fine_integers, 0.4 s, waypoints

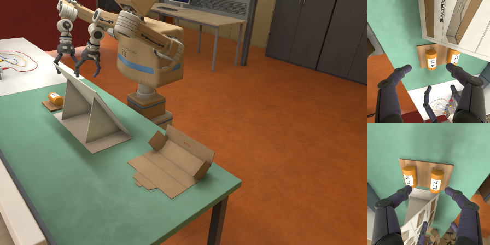R 420 -137 150, 19 26 -95, -98 -1 -20, 70, tips 0 -44 146, 0 43 147. L 374 -3 164, 20 -26 -95, 98 0 21, 74, tips 0 45 146, 0 -45 147. Base. Camera 949 1337 695, -60 -63 -49, -74 67 6
41972,-13745,14951,-20276,19518,652,6972,0,-4376,14618,0,4256,14652,37431,-252,16415,20160,19594,-563,7392,0,4539,14576,0,-4513,14676,0,0,0

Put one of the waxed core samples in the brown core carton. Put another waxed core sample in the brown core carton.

49184,-11627,11269,-20398,19138,718,7138,0,-4445,14616,0,4376,14646,39400,-5557,11635,20120,19450,-655,6987,0,4567,14587,0,-3907,14578,-1,-16,-1
